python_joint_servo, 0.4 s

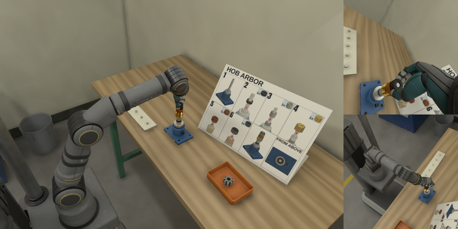R joints 13 16 6 63 25 74 -46, 535 17 165, 0 0 -100, 79 61 0, 24, tips 13 21 105, 20 57 106, 6 58 105. Torso joints 349. Base. Camera 60 -607 781, 44 62 -65, 82 -57 1
arm.servo_j([0.222, 0.279, 0.104, 1.107, 0.430, 1.294, -0.807])
arm.gripper.move(0.024)
arm.move_thumb(0.013, 0.021, 0.105)
arm.move_index(0.020, 0.057, 0.106)
arm.move_middle(0.006, 0.058, 0.105)
torso.move(0.349)
base.move(0.000, 0.000, 0.000)

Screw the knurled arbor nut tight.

arm.servo_j([0.139, 0.177, 0.064, 1.239, 0.274, 1.141, -0.481])
arm.gripper.move(0.009)
arm.move_thumb(0.014, 0.028, 0.103)
arm.move_index(0.019, 0.051, 0.105)
arm.move_middle(0.005, 0.055, 0.104)
